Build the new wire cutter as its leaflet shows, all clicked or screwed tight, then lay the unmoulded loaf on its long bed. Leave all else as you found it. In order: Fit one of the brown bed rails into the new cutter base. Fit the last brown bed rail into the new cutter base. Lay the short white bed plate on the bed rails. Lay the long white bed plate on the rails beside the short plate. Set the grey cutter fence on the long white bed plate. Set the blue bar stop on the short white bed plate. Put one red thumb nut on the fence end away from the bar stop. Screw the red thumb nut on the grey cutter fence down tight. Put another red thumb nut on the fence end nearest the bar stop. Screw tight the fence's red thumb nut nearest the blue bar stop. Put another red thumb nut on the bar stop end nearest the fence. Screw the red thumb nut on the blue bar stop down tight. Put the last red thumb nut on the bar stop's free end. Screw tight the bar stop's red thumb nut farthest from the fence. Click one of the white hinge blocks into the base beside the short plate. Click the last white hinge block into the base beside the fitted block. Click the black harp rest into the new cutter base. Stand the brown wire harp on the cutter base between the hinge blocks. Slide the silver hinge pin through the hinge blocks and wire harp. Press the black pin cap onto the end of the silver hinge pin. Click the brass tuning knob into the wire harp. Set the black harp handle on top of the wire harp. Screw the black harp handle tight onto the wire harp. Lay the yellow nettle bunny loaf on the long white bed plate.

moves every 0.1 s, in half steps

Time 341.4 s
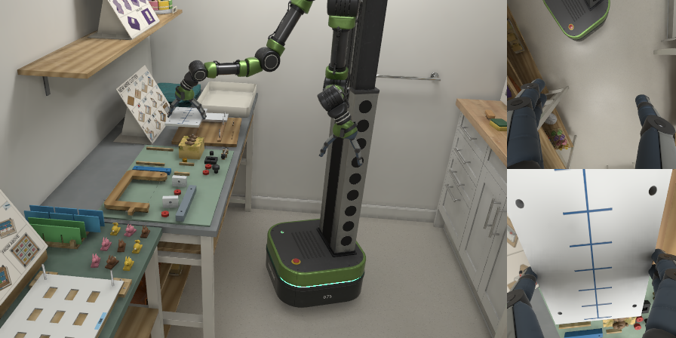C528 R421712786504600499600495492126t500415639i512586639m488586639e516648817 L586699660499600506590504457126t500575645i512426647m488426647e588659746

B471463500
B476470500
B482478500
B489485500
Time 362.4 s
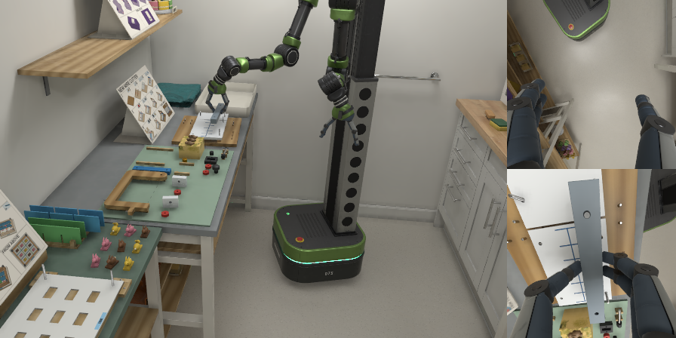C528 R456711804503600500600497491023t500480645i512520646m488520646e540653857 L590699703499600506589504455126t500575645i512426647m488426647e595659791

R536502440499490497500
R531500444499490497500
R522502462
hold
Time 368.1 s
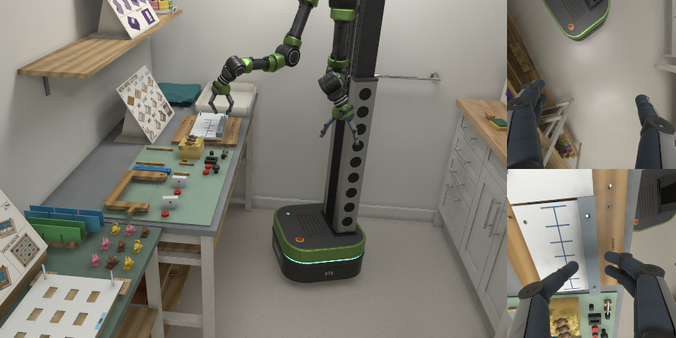C528 R461709796502600499600498497037t500472645i512527646m488526646e541652854 L590699704499600506589504455126t500575645i512426647m488426647e595659790

B507514500
B510520501
B513526501
B516532501
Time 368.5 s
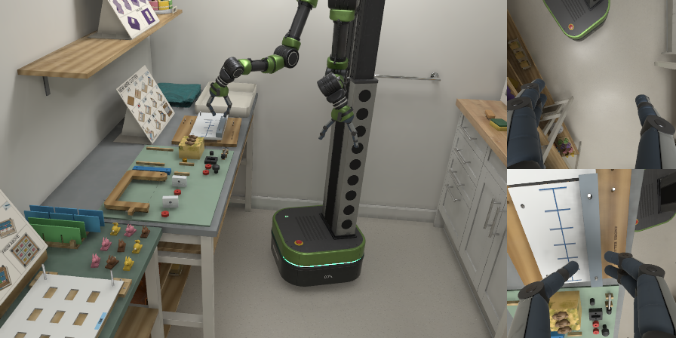C528 R459709787502600499600498497037t500472645i512527646m488526646e538652845 L588699695499600506589504455126t500575645i512426647m488426647e593659781

B518537501
B520542501
B522546502
B524549502
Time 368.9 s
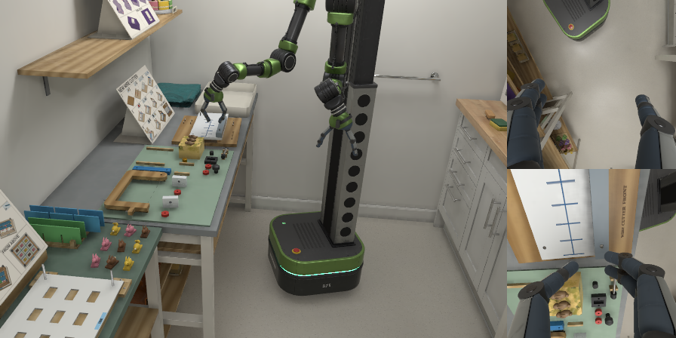C528 R454709767502600499600498497037t500472645i512527646m488526646e533652825 L583699675499600506589504455126t500575645i512426647m488426647e588659762

B526553502
B528557502
B529559502
B530561502
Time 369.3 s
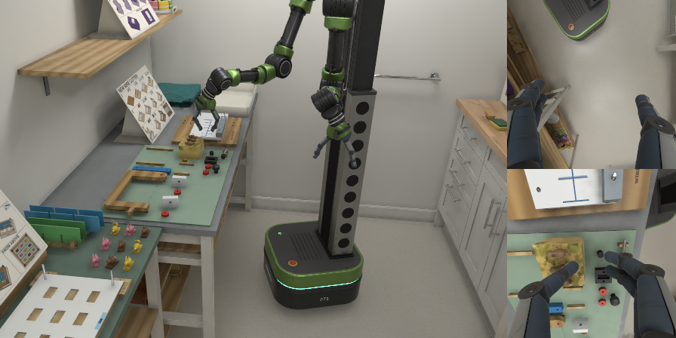C528 R447709739502600499600498498037t500472645i512527646m488526646e526652798 L577699649499600506590504456126t500575645i512426647m488426647e582659735

B531563502
B532564502
B532565502
B531565502
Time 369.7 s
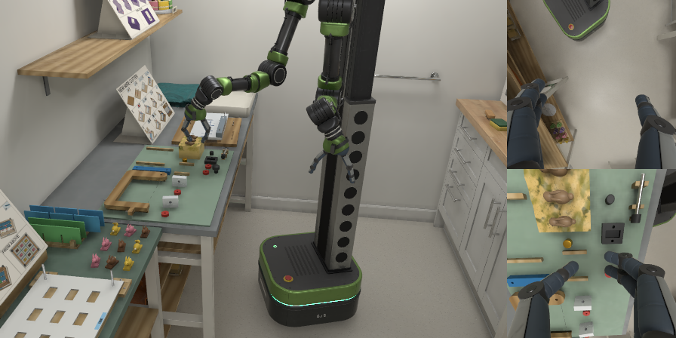C528 R440709708502600499600498498037t500472645i512527646m488526646e518652767 L570699618499600506590504456126t500575645i512426647m488426647e574659705

B531564502
B531563502
B530561502
B529559502
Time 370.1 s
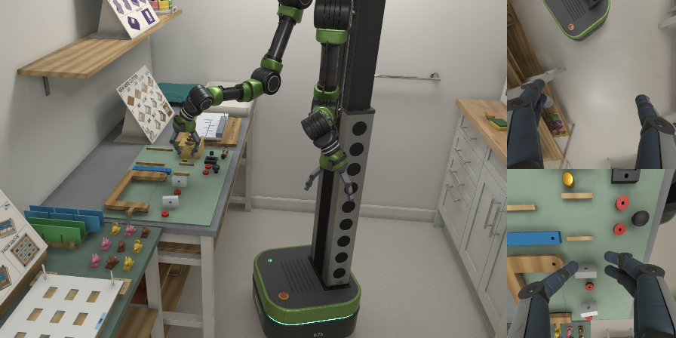C528 R433709676502600500600498499037t500472645i512527646m488526646e511652737 L564699587499600506590504457126t500575645i512426647m488426647e567659675

B528556502
B526553501
B524550501
B522546502
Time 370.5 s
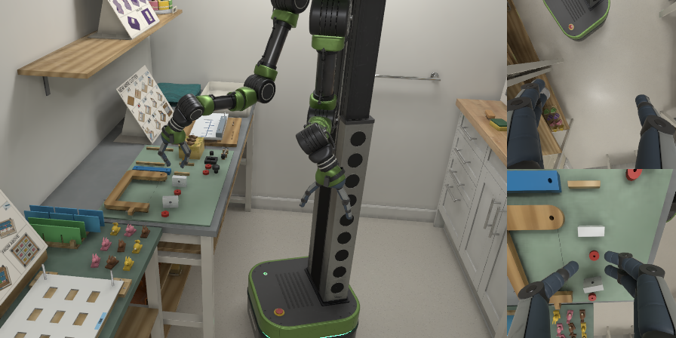C528 R427709650502600500600498499037t500472645i512527646m488526646e505652711 L558699562499600506590504457126t500575645i512426647m488426647e562658649

B520541502
B518536501
B515531501
B512526501
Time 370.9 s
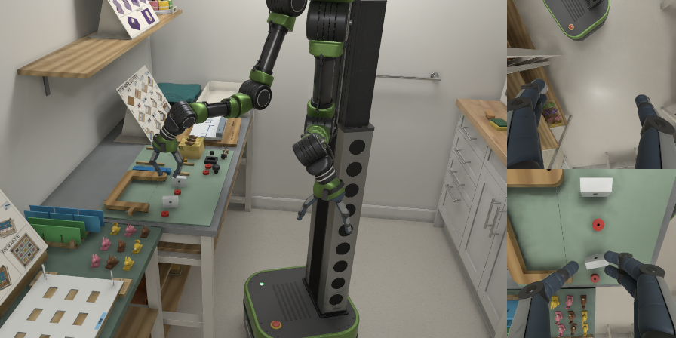C528 R423709632502600500600498500037t500472645i512527646m488526646e501652693 L555699544499600506590504458126t500575645i512426647m488426647e558658632

B510520501
B507514500
B504508500
hold
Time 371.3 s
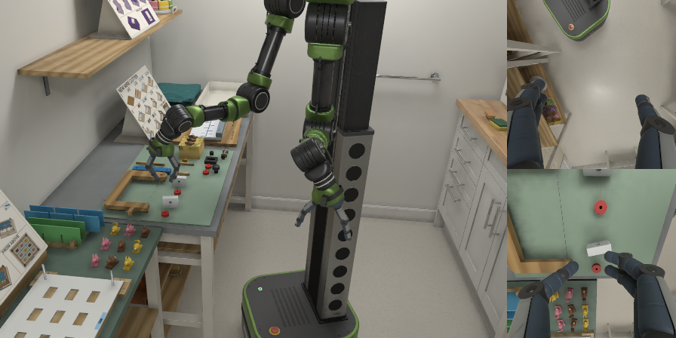C528 R421709624502600500600498500037t500472645i512527646m488526646e499653686 L554699537499600506591504458126t500575645i512426647m488426647e556658624

hold
R494504529500518500500
R485510551500536500500
R473518578500558500500
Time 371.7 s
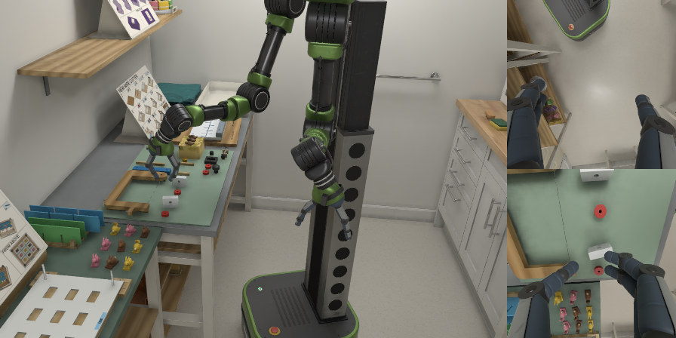C528 R421709628502600499600497492037t500472645i512527646m488526646e499653686 L554699537499600506591504458126t500575645i512426647m488426647e556659624

R466522595500570500500
R463524607500580500500
R462524613500582500500
R462522616500584500500
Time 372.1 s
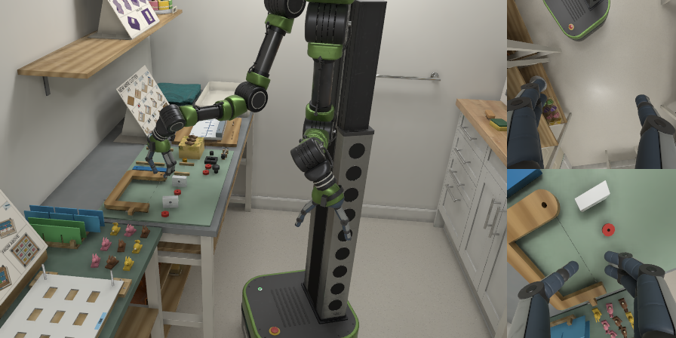C528 R415714644502600498587497451037t500472645i512527646m488526646e497653690 L554699537499600506591504458126t500575645i512426647m488426647e556659624

R462522618502584501500
R462524616502584501500
R462526616503584499500
R462526613501584498500
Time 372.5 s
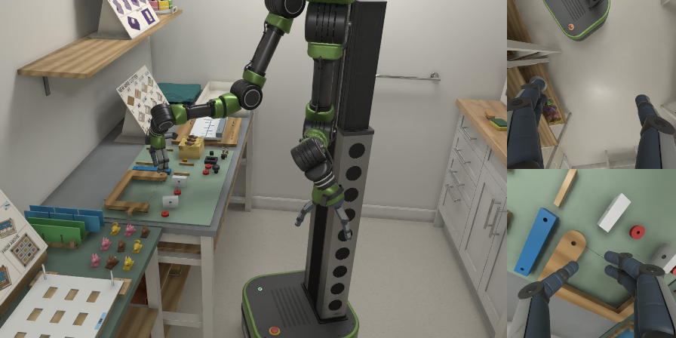C528 R408718664501600497553497415037t500472645i512527646m488526646e492652693 L554699537499600506591504458126t500575645i512426647m488426647e556659624

R462524613500584500500
R464522608500578500500
R470518597502570501500
R477514576503554499500
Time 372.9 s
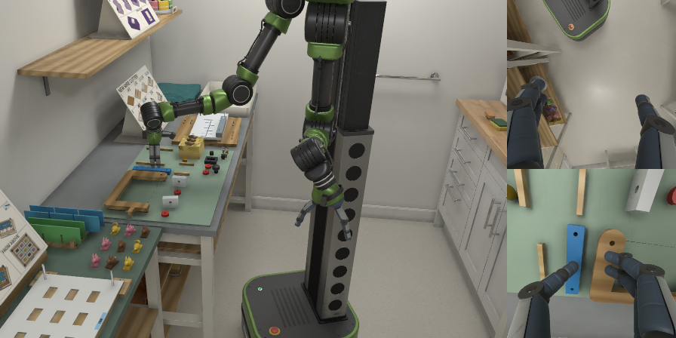C528 R402722682500600496510496401037t500472645i512527646m488526646e483648696 L554699537499600506591504458126t500575645i512426647m488426647e556659624

R486510553503538499500
R492504529500522500500
hold
hold
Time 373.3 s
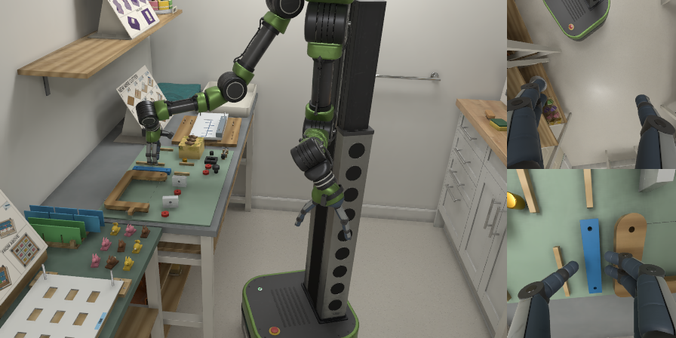C528 R400724689500600497492497400037t500472645i512527646m488526646e479646698 L554699537499600506591504458126t500575645i512426647m488426647e556659624

hold
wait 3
R501498498
hold
hold
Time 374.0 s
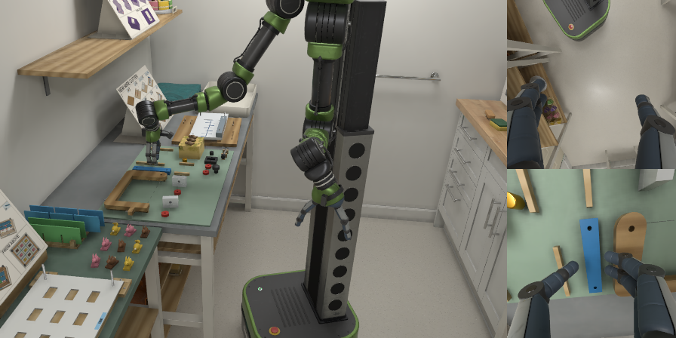C528 R400723688500600497492497400037t500472645i512527646m488526646e479646698 L554699537499600506591504458126t500575645i512426647m488426647e556659624

hold
hold
R500518500
R500536500
R501544498
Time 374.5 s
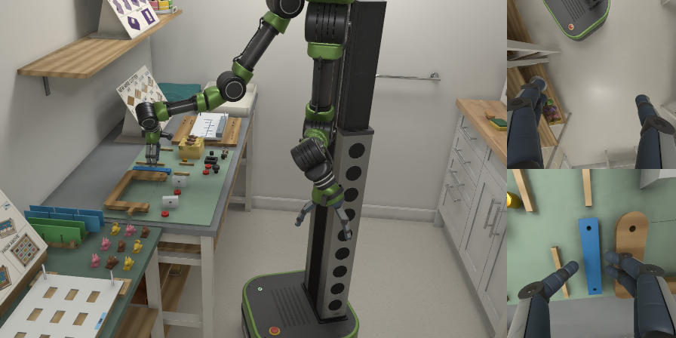C528 R400726688500600497492497400037t500472645i512527646m488526646e477645697 L554699537499600506591504458126t500575645i512426647m488426647e556659624

R502540501
R502530501
R503522504
R503516504
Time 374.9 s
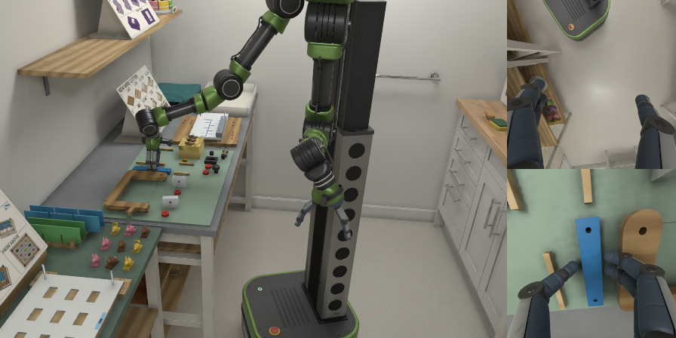C528 R399732688500600497492497400037t500472645i512527646m488526646e475643696 L554699537499600506591504458126t500575645i512426647m488426647e556659624

R502512505
hold
R503508504
R504508502503502499500t500504500i500496500m500496500
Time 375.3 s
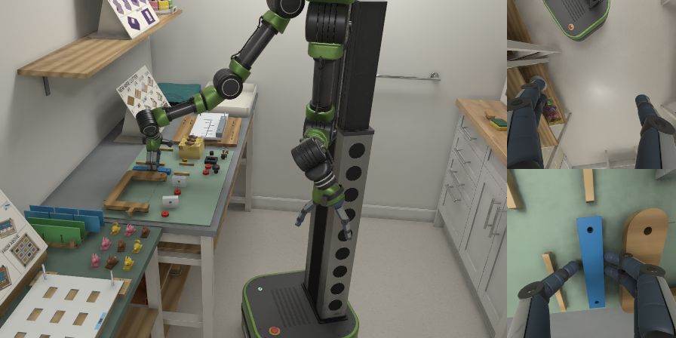C528 R399733689499600496492496400037t500472645i512527646m488527646e474643697 L554699537499600506591504458126t500575645i512426647m488426647e556658624

hold
Rt500504500i500496500m500496500
Rt500504500i500496500m500496500
Rt500504500i500496500m500496500
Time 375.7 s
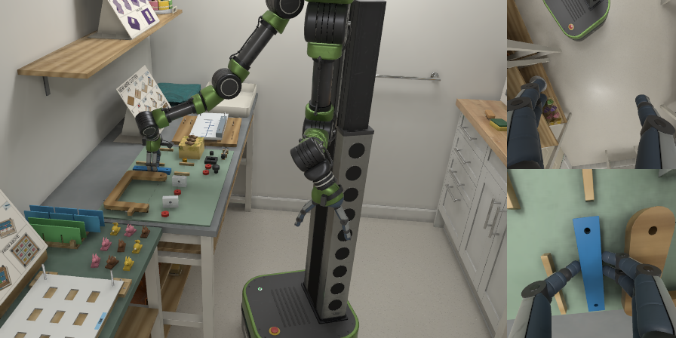C528 R399734689500600497491497400029t500477645i512522646m488522646e474643696 L553699537499600506591504458126t500575645i512426647m488426647e556659624

Rt500499500i500496500m500499500
Rt500504498i500498499m500497499
Rt500513495i500492497m500491497
Rt500521492i500487495m500486495
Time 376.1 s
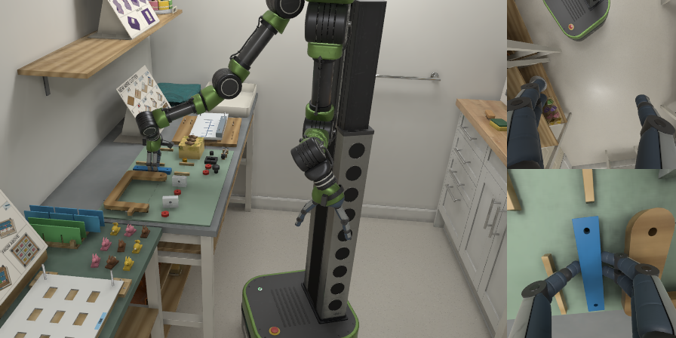C528 R400734689500600497491497400026t500478645i512521646m488521646e474643696 L554699537499600506591504458126t500575645i512426647m488426647e556659624

Rt500520492i500485495m500484495
hold
Ri500484495
Rm500484494
Rt500518493
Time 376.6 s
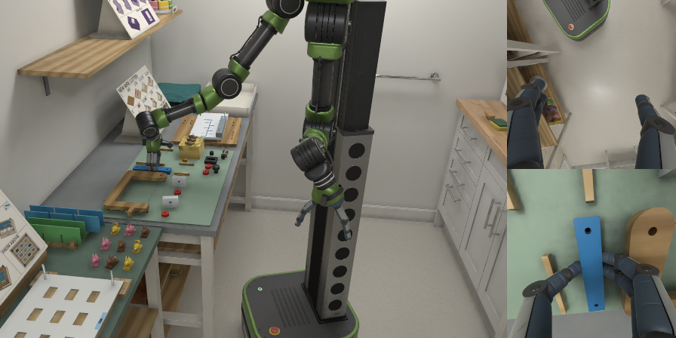C528 R400734689500600497491497400024t500480644i512521646m488521646e474643696 L554699537499600506591504458126t500575645i512426647m488426647e556659624

hold
hold
R502488501
R502478501
R502464501
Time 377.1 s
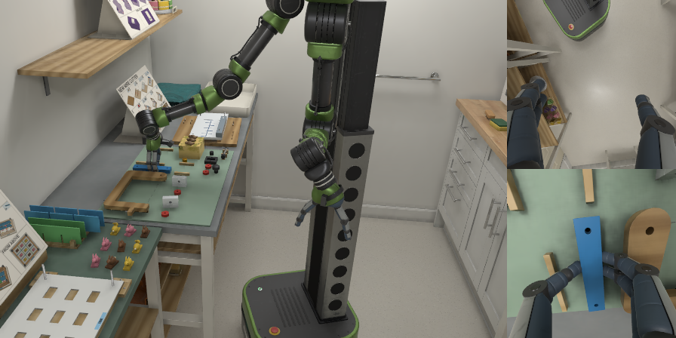C528 R399732689500600497491497400024t500480644i512521646m488521646e474643696 L554699537499600506591504458126t500575645i512426647m488426647e556659624

R502454501
R504448502
R504450502
R502462501
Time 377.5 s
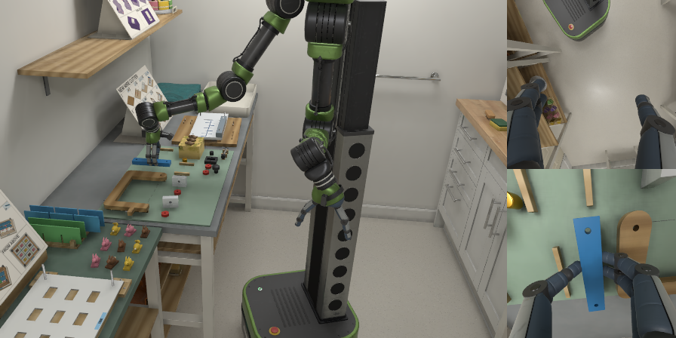C528 R400724689500600497491497400024t500480644i512521646m488521646e478646697 L554699537499600506591504458126t500575645i512426647m488426647e556659624

hold
hold
hold
hold
B502504497
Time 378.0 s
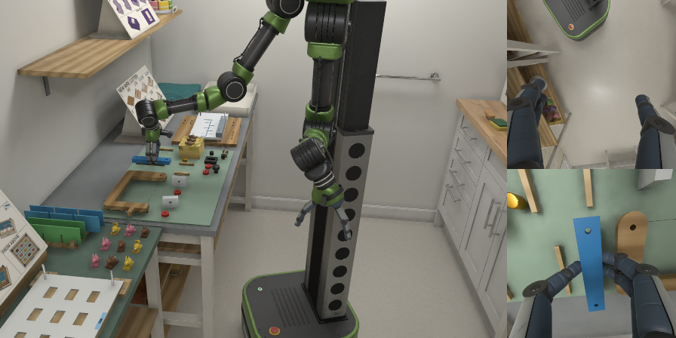C528 R400723689500600498491498400024t500480644i512521646m488521646e478646698 L554699537499600506591504458126t500575645i512426647m488426647e556659624

B505512491
B507519486
B506517487
hold
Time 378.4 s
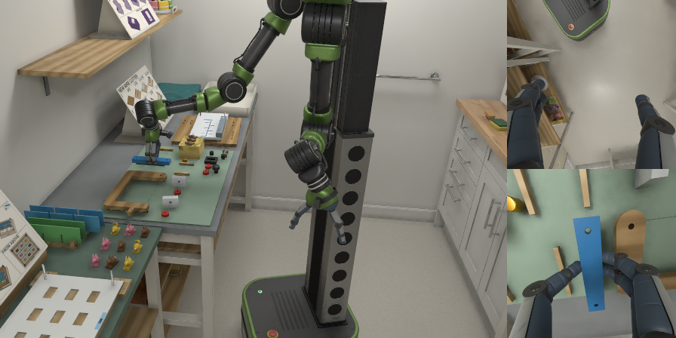C528 R399723688500600497488497401024t500480644i512521646m488521646e479646694 L548699531499600506589503455126t500575645i512426647m488426647e554659618

hold
hold
hold
hold
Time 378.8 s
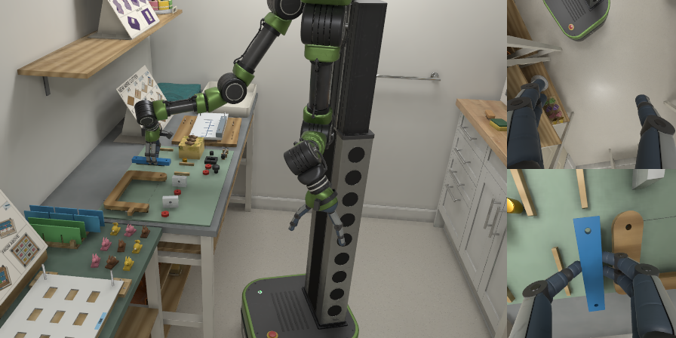C528 R400723688500600497488497401024t500480644i512521646m488521646e479646694 L549699531499600506589504455126t500575645i512426647m488426647e554658618

hold
hold
hold
hold
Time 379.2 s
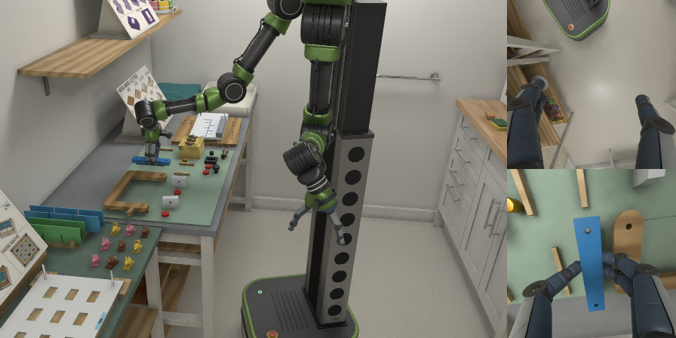C528 R399723687500600498488498401024t500480644i512521646m488521646e479646694 L548699530499600506589504455126t500575645i512426647m488426647e554659617

hold
hold
hold
hold
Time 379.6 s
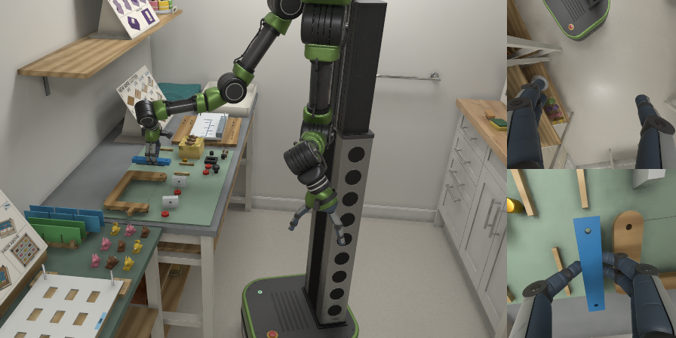C528 R400723688500600497488497401024t500480644i512521646m488521646e479646694 L548699531499600506589504455126t500575645i512426647m488426647e554659617

R506474514
R514452534
R526440567
R534442594500498500500t500517494i500484494m500483494
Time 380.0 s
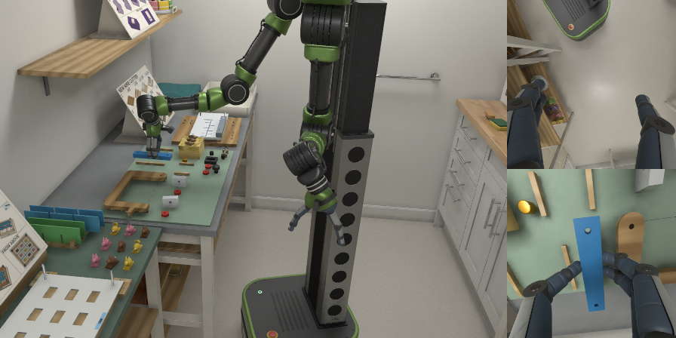C528 R401717692500600497488497401024t500480644i512521646m488521646e483649696 L548699530499600506589504455126t500575645i512426647m488426647e554659617

R539452615
R544460624500498500500
R545468627
R544474629500498500500
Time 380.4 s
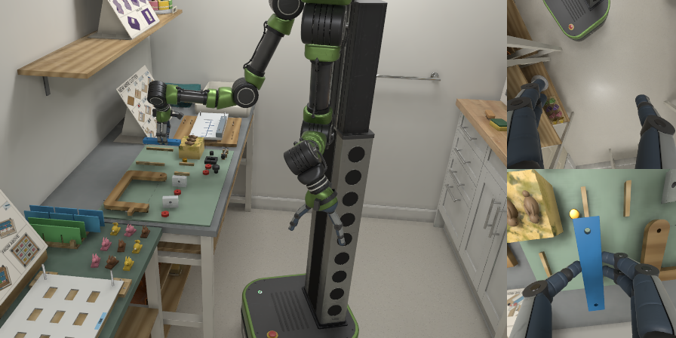C528 R408710712500600497489497401024t500479644i512520646m488521646e492654704 L548699531499600506589504455126t500575645i512426647m488426647e554659617

R544478629500498500500
R544482629500498500500
R544484629
R545486629500498500500
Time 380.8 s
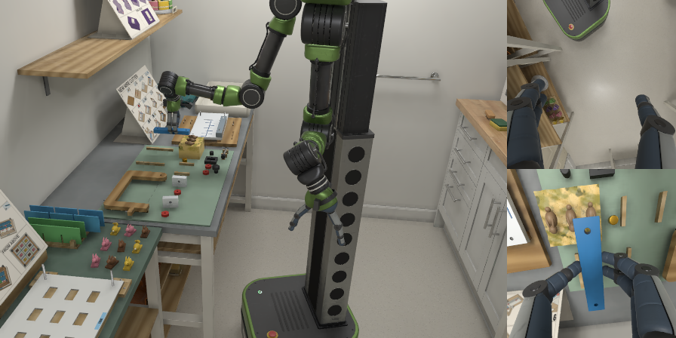C528 R415707734500600496490496401024t500479644i512520646m488521646e500656710 L548699531499600506589504455126t500575645i512426647m488426647e554659617

R545488629
R545490629
R545492629502498501500
R545492629
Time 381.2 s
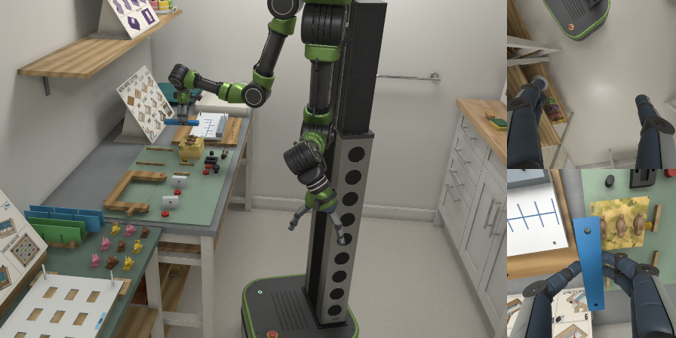C528 R423705755500600496491496401024t500479644i512520646m488521646e503657714 L548699531499600506589504455126t500575645i512426647m488426647e554659617

R545496629502498501500
R546498628500498500500
R544498629500498500500
R544500629
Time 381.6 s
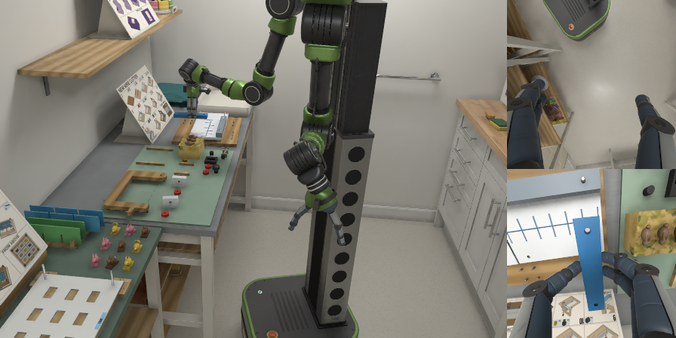C528 R430705777500600495492495400024t500479644i512520646m488521646e504657720 L548699531499600506589504455126t500575645i512426647m488426647e554659617

R545502629502498501500
R546504628
R546504628502498501500
R546506628500498500500
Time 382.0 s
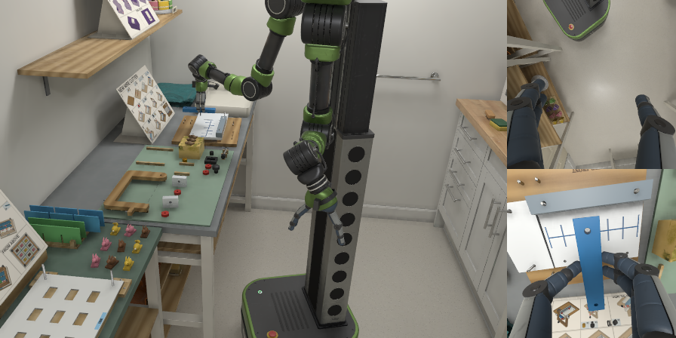C528 R438706799499600495493495400024t500479644i512520646m488521646e503655728 L548699531499600506589504455126t500575645i512426647m488426647e554659617

R545510629500498500500
R544512629
R544518624502498501500
R542524614
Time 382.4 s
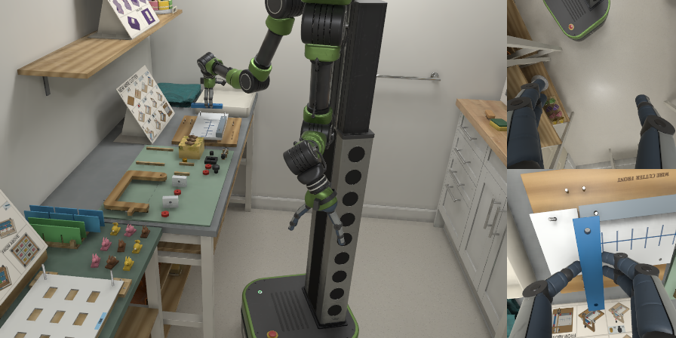C528 R445708820500600494494494400024t500479644i512520646m488521646e500650740 L548699531499600506589504455126t500575645i512426647m488426647e554659617

R534530590502498501500
R525532565
R514522534
R509510514
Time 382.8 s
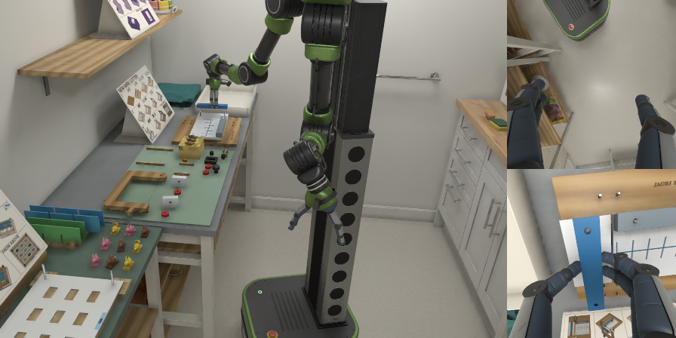C528 R450714833499600494495494400024t500479644i512520646m488521646e498646749 L548699531499600506589504455126t500575645i512426647m488426647e554659617

hold
hold
hold
hold
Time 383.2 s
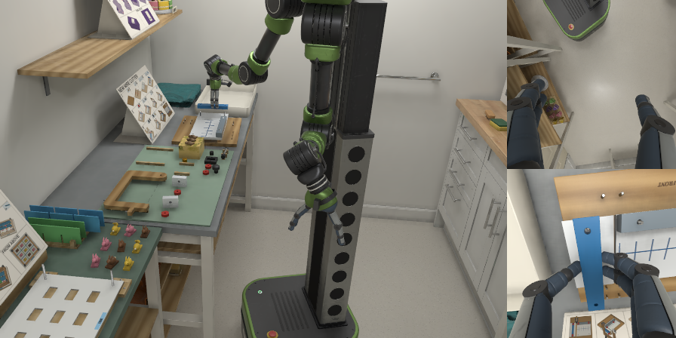C528 R450714834499600495495495400024t500479644i512520646m488521646e498646749 L548699531499600506589504455126t500575645i512426647m488426647e554659617

R502510496502500501500
R503520495
R501524494
R503520495501500503500
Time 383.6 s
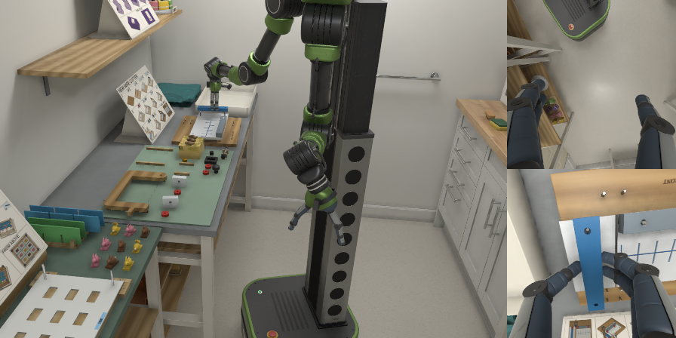C528 R450718833499600495495495400024t500479644i512520646m488521646e498646748 L548699531499600506589503455126t500575645i512426647m488426647e554659617

R502514496
R504512497
hold
hold
